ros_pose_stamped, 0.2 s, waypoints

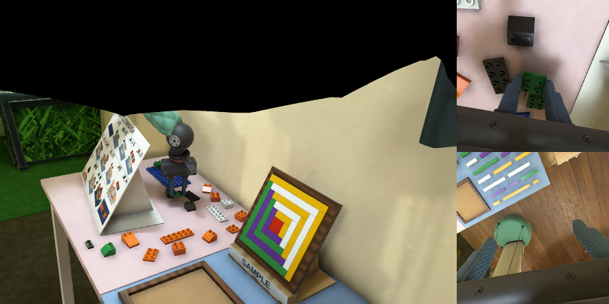R 600 -435 617, 0 0 -100, 0 -100 0, 110. L 717 512 38, 0 9 -100, -100 2 0, 31. Base. Camera 423 -633 672, 35 86 -38, 93 -35 6
right_pose: {position: {x: 0.5996, y: -0.4348, z: 0.6171}, orientation: {x: -1.000, y: 0.000, z: 0.001, w: 0.001}}
right_gripper: {position: 0.1100}
left_pose: {position: {x: 0.7167, y: 0.5115, z: 0.0377}, orientation: {x: -0.698, y: 0.715, z: 0.032, w: 0.031}}
left_gripper: {position: 0.0306}
base: {forward: 0.0000, left: 0.0000, turn_left: 0.000}

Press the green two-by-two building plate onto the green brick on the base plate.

right_pose: {position: {x: 0.5987, y: -0.4346, z: 0.6177}, orientation: {x: -1.000, y: 0.000, z: 0.001, w: 0.000}}
left_pose: {position: {x: 0.7149, y: 0.5524, z: 0.0666}, orientation: {x: -0.713, y: 0.700, z: 0.030, w: 0.027}}
left_gripper: {position: 0.0001}
base: {forward: 0.0000, left: -0.0001, turn_left: 0.000}
